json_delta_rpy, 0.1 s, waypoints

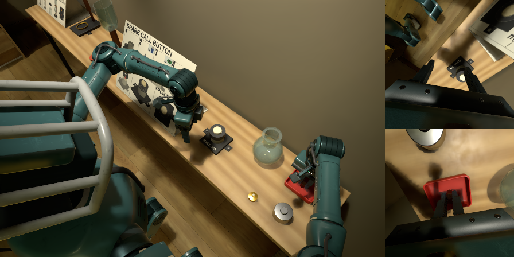R 577 -257 31, 0 0 -100, -6 100 0, 13. L 397 88 146, 1 0 -100, 83 55 1, 72. Base. Camera 130 -321 817, 33 49 -81, 76 -64 -8

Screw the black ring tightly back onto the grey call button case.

{"right": {"position": {"x": -0.1, "y": 0.2, "z": 0.0}, "rotation": {"roll": 0.1, "pitch": -0.3, "yaw": 0.1}, "grip": 0.07}, "left": {"position": {"x": -16.1, "y": 2.9, "z": 6.6}, "rotation": {"roll": 0.1, "pitch": 0.5, "yaw": 0.5}, "grip": 0.66}, "base": {"forward": 0.0, "left": 0.1, "turn_left": 0.0}}
